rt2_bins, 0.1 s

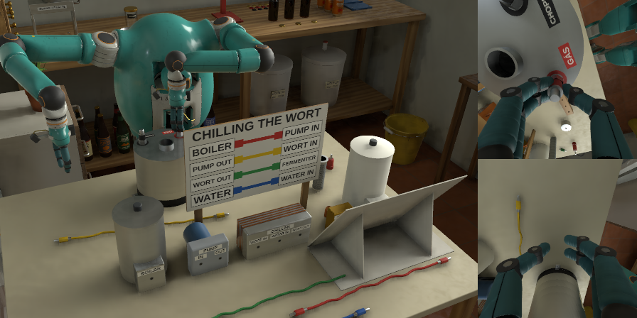R 391 -453 973, 0 0 -100, -100 -9 0, 21, tips 0 -20 146, 12 19 147, -12 18 146. L 342 -61 1006, 3 0 -100, -88 47 -3, 11, tips 0 14 145, 12 -14 145, -12 -14 145. Base. Camera 1815 -509 1877, -76 35 -55, 40 91 2

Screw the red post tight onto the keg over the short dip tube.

0 128 128 128 128 128 128 212 128 128 128 128 128 128 128 128 128 128 128 128 128 128 88 255 128 128 128 128 128 128 128 128 128 128 128 128
